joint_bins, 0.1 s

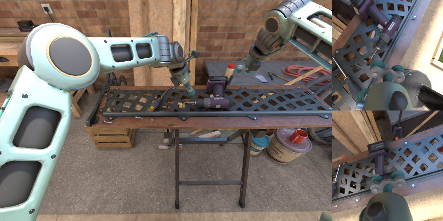R joints 124 31 64 60 74 -15 123, 712 -355 1021, 45 -3 -89, -6 -100 0, 40. L joints 128 -9 38 64 5 -47 128, 641 -108 968, 13 -45 -88, -96 -26 -1, 40. Torso joints 533. Camera 132 -1 1337, 71 -1 -70, -1 -100 0

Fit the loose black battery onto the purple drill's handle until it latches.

done
